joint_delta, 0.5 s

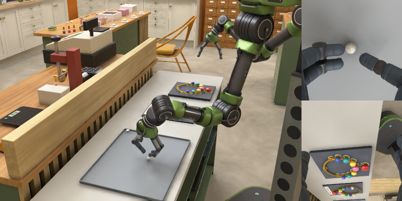R joints 9 42 76 35 -93 153, 700 -230 992, -14 22 -97, -84 -54 0, 126, tips 0 -75 146, 12 74 147, -12 74 147. L joints 83 11 103 32 -91 129, 194 682 857, -2 -2 -100, 91 42 -2, 20, tips 0 19 129, 12 -18 131, -12 -18 130. Torso joints 595. Base. Camera -711 1380 1608, 72 -57 -41, -62 -79 0

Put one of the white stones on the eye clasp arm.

L499492499500508496499t500500500i500500500m500500500 B500500500
